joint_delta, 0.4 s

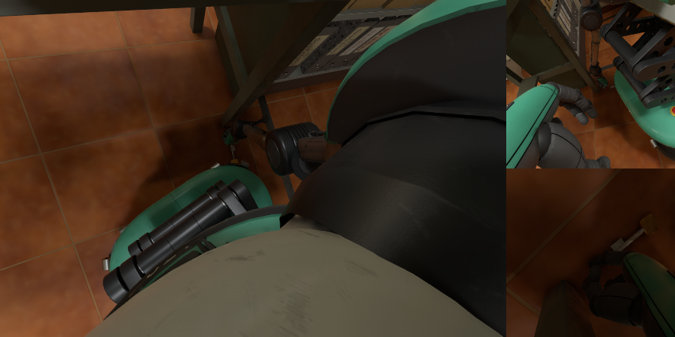R joints 29 4 20 25 17 -20 154, 324 -340 57, 67 -11 -73, -72 12 -68, 0, tips 33 78 94, 29 110 122, 5 40 64, -9 38 59, -22 37 54. L joints 84 119 -59 144 138 -70 -72, 309 260 683, -18 0 -98, 2 100 0, 49, tips 15 -15 124, 24 -79 125, 7 -79 125, -10 -40 66, -21 -39 59. Torso joints 5. Base. Head -40 62. Camera 246 -41 948, -14 -30 -94, -55 -77 33

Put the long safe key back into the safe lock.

R428473506629468450533500t500500500i500501500m500500500r500500500l500500500 Lt500499500i500500500m500500500r500499499l500500500 B500500500 E499500
